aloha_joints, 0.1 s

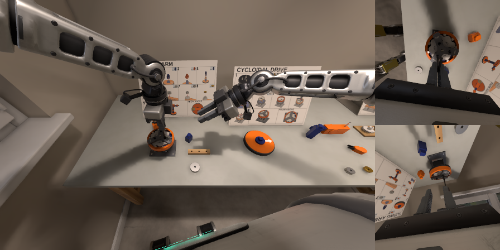R joints 94 69 -109 115 -57 35 128, 421 -150 207, 20 74 -64, -97 26 0, 28. L joints 118 1 -132 89 -54 55 137, 434 -3 179, 0 0 -100, 95 -33 0, 5. Torso joints 460. Base. Head -14 49. Camera 116 -19 530, 64 -16 -75, -25 -97 0
[2.062, 0.014, -2.296, 1.552, -0.945, 0.967, 2.385, 0.04, 1.633, 1.206, -1.898, 2.013, -0.991, 0.616, 2.229, 0.25, 0.460, 0.000, 0.000, 0.000, -0.249, 0.849]

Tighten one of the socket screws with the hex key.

[2.038, 0.031, -2.268, 1.552, -0.988, 0.986, 2.206, 0.00, 1.633, 1.205, -1.898, 2.013, -0.992, 0.616, 2.229, 0.25, 0.460, 0.000, 0.000, 0.000, -0.248, 0.849]
